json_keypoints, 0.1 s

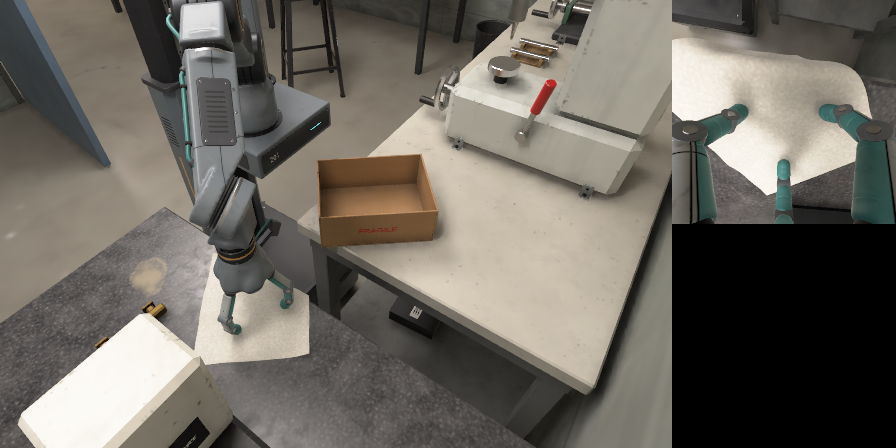R 482 -421 115, 0 0 -100, 93 -37 0, 90, tips 0 -53 147, 45 26 146, -46 26 146. Camera 866 -655 771, -43 53 -73, 80 60 -3
{"arm": {"points": [481.6, -421.0, 235.2, 430.9, -401.3, 115.1, 532.8, -441.4, 115.4], "thumb": [0.0, -53.1, 146.6], "index": [45.3, 25.9, 146.4], "middle": [-46.1, 26.2, 146.4]}}

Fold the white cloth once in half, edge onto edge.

{"arm": {"points": [488.9, -420.0, 233.4, 434.3, -405.3, 113.6, 542.0, -436.1, 113.2], "index": [47.7, 26.5, 146.8], "middle": [-45.6, 26.5, 146.5]}}
